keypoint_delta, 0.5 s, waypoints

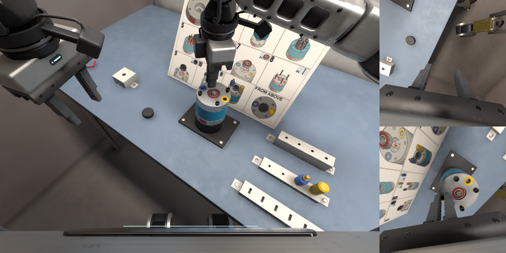R 54 298 332, 0 100 0, 14 0 -99, 9. L -199 246 204, 0 100 0, -36 0 -93, 50. Base. Head 0 57. Camera 441, 0 84 54, 100 0 0

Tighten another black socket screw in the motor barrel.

R500500500499500508501500492 L500500500 B500500500 E500500
